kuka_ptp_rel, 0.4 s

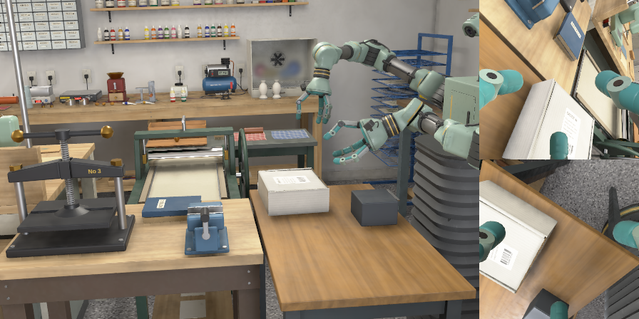R joints 127 50 -116 98 -93 88 17, 529 -265 240, 20 20 -96, -98 2 -20, 100, tips 0 -58 147, 50 29 147, -50 29 147. L joints 88 55 -80 135 59 -88 -80, 563 186 239, 89 -19 -42, 41 -9 91, 70, tips 0 43 147, 37 -21 147, -37 -22 147. Torso joints 342. Base. Camera 922 1607 622, -6 -96 -27, -100 7 -3

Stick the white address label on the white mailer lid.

END
